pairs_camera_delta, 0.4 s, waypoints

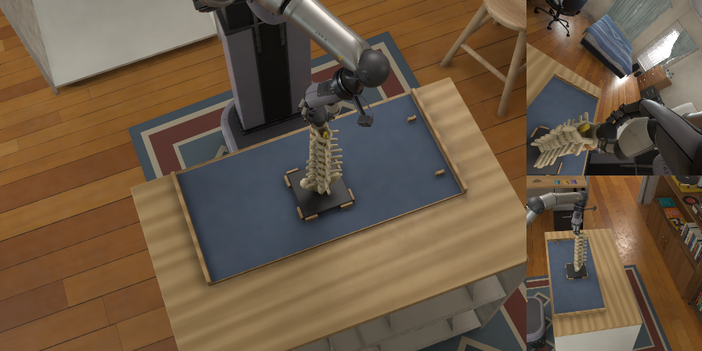R 118 -122 1503, 7 43 90, -99 -9 13, 23, tips 12 22 104, 20 58 105, 5 57 105, -9 36 47. Base. Camera 2475, -7 -43 -90

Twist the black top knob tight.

position x=-2 y=-2 z=-3 rotation rx=+0.2 ry=+0.1 rz=+0.1 grip=-15 thumb thumb_x=+2 thumb_y=+8 thumb_z=-2 index index_x=-1 index_y=-3 index_z=-1 middle middle_x=+0 middle_y=-4 middle_z=-1 ring ring_x=+0 ring_y=-2 ring_z=+1 | base forward=+0 left=+0 turn_left=+0.0
